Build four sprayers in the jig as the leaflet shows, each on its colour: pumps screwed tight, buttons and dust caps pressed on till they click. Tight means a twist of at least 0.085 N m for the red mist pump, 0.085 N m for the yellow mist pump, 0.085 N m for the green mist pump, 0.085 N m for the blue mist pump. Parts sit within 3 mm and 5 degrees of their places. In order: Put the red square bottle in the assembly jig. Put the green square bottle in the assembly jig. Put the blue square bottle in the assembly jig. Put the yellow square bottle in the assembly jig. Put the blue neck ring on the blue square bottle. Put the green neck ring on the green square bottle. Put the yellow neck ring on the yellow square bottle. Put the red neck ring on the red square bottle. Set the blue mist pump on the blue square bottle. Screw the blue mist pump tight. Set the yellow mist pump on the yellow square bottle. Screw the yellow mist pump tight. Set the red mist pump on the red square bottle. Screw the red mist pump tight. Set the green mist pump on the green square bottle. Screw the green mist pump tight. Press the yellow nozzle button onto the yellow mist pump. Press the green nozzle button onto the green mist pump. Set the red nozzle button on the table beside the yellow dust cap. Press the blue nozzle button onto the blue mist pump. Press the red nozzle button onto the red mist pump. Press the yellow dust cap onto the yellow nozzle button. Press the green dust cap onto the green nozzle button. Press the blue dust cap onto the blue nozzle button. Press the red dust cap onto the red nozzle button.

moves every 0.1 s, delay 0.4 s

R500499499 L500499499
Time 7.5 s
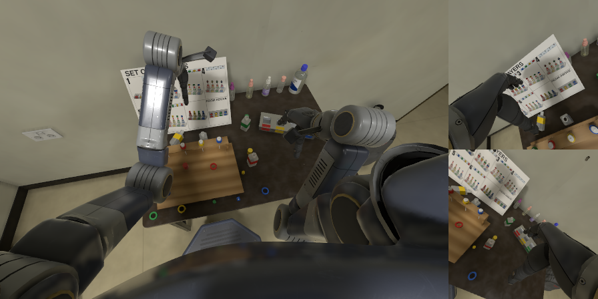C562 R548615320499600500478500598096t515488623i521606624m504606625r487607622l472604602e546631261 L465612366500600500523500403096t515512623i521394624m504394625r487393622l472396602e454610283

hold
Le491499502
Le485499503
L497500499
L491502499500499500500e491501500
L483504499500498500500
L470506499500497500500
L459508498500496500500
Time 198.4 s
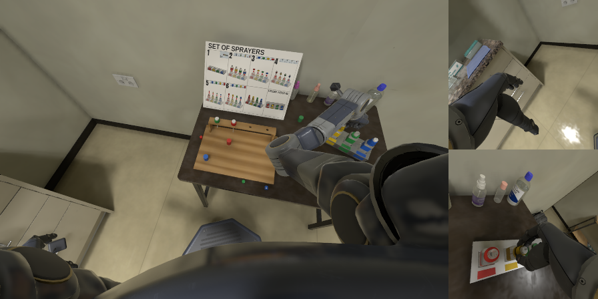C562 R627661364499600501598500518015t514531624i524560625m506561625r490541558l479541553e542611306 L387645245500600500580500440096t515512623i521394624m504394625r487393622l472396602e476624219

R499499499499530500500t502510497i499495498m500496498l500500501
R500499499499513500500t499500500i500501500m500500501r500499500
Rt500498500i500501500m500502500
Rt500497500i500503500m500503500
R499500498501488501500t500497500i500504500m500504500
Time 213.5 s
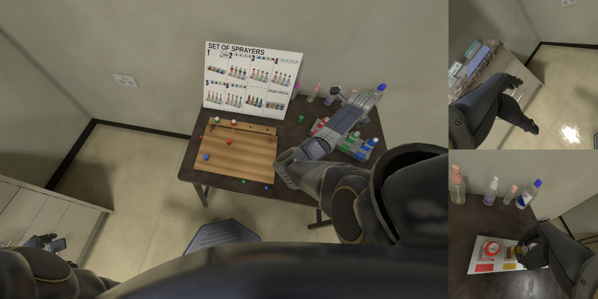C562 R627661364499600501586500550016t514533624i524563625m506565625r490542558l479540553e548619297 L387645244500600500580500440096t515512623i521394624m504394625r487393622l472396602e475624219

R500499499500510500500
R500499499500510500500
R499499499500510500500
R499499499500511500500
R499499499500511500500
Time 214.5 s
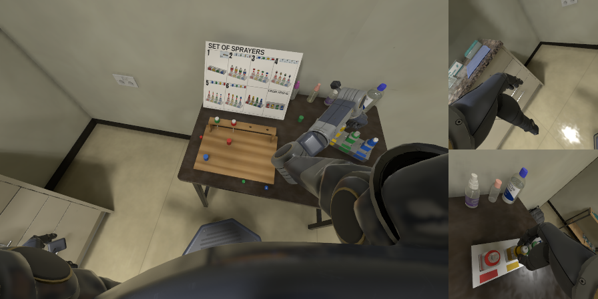C562 R627661364500600501598500522015t511533624i524562625m507565625r490543556l478542551e547616300 L387645244500600500580500440096t515512623i521394624m504394625r487393622l472396602e476624219

R500499499500497500500t509519494
R500499499500496500500
hold
hold
hold
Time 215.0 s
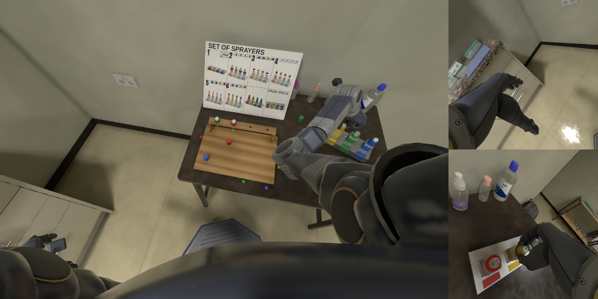C562 R627661364500600501599500513014t510534623i524561625m506565625r490543556l478542551e548615302 L387645244500600500580500440096t515512623i521394624m504394625r487393622l472396602e476624219

Rt505510497i499496499m500494498
R499499499t500501500i500500501m500500501
Rt500498500i500502500m500502500
Rt500497500i500503500m500503500
Rt501496500i500504499m500504499
Rt502491500i500508500m500507500r500499502l500499501
Rt503492501m500504500r500499504l501498505
Rt504494501l500499503
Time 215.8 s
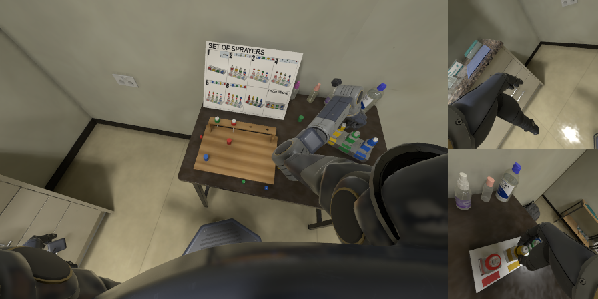C562 R627661364500600502599500514019t509531624i524563625m506567626r490543556l478542551e547615302 L387645244500600500580500440096t515512623i521394624m504394625r487393622l472396602e476624219

Rr500499506l501498504
Rt502499500r500499505l501498503
Rr500499505
Rr500500502l500500502
R500495499r500500502
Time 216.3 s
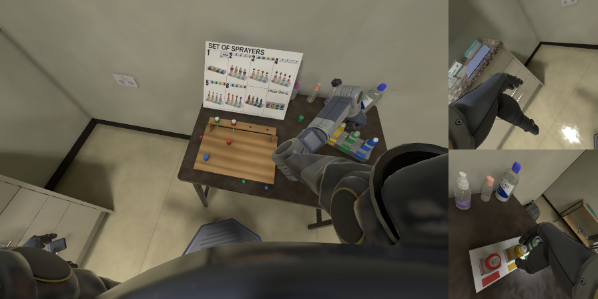C562 R627661364500600501599500514034t513522625i524571625m506572625r490541561l478540555e547615302 L387645244500600500580500440096t515512623i521394624m504394625r487393622l472396602e476624219

R500489499t501500500
R499480499l500500501
R498472499
R489471500500496500500
R473475501500490500500
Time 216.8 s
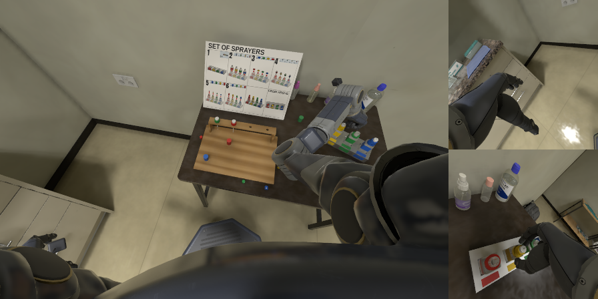C562 R627659364500600502599500514035t514522624i524571625m506572625r490540566l478539558e547615302 L387645244500600500580500440096t515512623i521394624m504394625r487393622l472396602e475624219

R459482501500486500500
R452487501500484500500
R450492502500482500500
R449497502500481500500
R449500501499482501500
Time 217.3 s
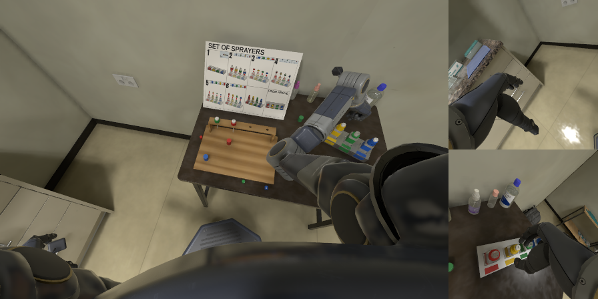C562 R616646365500600502596499527035t515522624i524571625m506572625r490540566l478539559e541616299 L387645244500600500580500440096t515512623i521394624m504394625r487393622l472396602e475624219

R449499500499482501500
R449498501500481500500
R450498502500481500500
R450498502500482501500e493504485
R450498501500482501500
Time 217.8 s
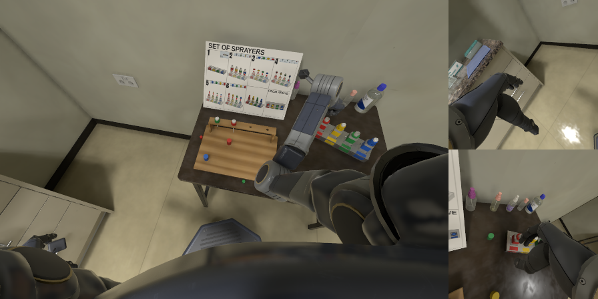C562 R588644366500600501581499558035t515522624i524571625m506572625r490540566l478539559e534623286 L387645244500600500580500440096t515512623i521394624m504394625r487393622l472396602e476624219

R450498501500482501500
R450499499500482500500
R450499499500482500500
R450498501499482501500
R450498502499482501500
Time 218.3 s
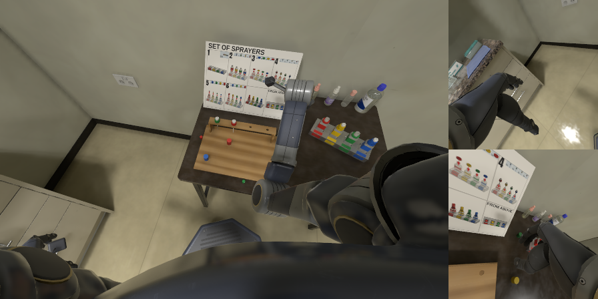C562 R560643367500600501556499583035t515522624i524571625m506572625r490540566l478539559e532626276 L387645245500600500580500440096t515512623i521394624m504394625r487393622l472396602e476624219

R450498501500481500500
R450499501500481500500
R451501501500482501500
R456506501500485501500
R465513501500488501500
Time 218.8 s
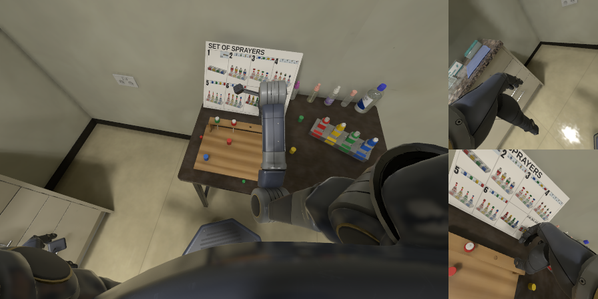C562 R532642368500600500523500597035t515522624i524571625m506572625r490540566l478539559e531627273 L387645245500600500580500440096t515512623i521394624m504394625r487393622l472396602e476624219

R477515500501492501500
R491514499
R499510499
R501504499500500500500
hold
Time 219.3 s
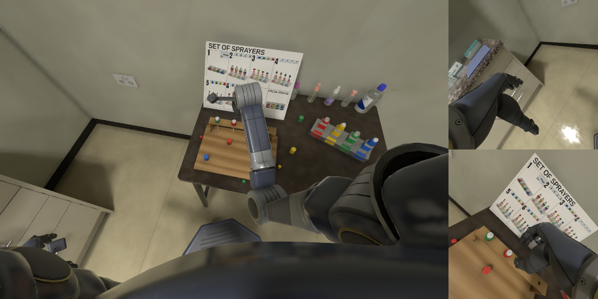C562 R510647368499600500497500600035t515522624i524571625m506572625r490540566l478539559e530627273 L387645245500600500580500440096t515512623i521394624m504394625r487393622l472396602e476624219

hold
hold
hold
hold
R502500500
hold
